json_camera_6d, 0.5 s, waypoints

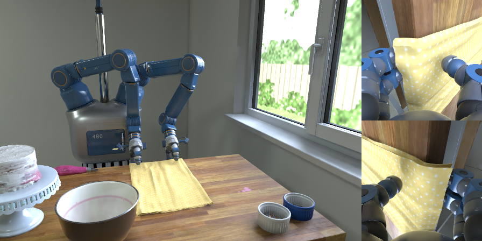R -199 198 1179, 18 86 -48, -19 51 84, 49, tips 0 -37 116, 15 35 117, -15 35 117. L -30 186 1224, 18 86 -48, 19 -51 -84, 50, tips 0 37 116, 15 -36 117, -16 -36 117. Camera 469, 1 -97 -23
{"right": {"position": [-0.199, 0.198, 1.179], "rotation": [-0.965, 0.055, -0.257, -0.194, 0.510, 0.838], "gripper": 0.049, "thumb": [0.000, -0.037, 0.116], "index": [0.015, 0.035, 0.117], "middle": [-0.015, 0.035, 0.117]}, "left": {"position": [-0.030, 0.186, 1.224], "rotation": [0.964, -0.060, 0.260, 0.195, -0.506, -0.840], "gripper": 0.050, "thumb": [0.000, 0.037, 0.116], "index": [0.015, -0.036, 0.117], "middle": [-0.016, -0.036, 0.117]}}

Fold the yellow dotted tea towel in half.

{"right": {"position": [-0.201, 0.187, 1.182], "rotation": [-0.965, 0.055, -0.257, -0.196, 0.499, 0.844], "gripper": 0.032, "thumb": [0.000, -0.027, 0.116], "index": [0.015, 0.026, 0.117], "middle": [-0.015, 0.026, 0.117]}, "left": {"position": [-0.033, 0.175, 1.227], "rotation": [0.964, -0.060, 0.259, 0.196, -0.496, -0.846], "gripper": 0.033, "thumb": [0.000, 0.028, 0.116], "index": [0.015, -0.027, 0.117], "middle": [-0.016, -0.027, 0.117]}}
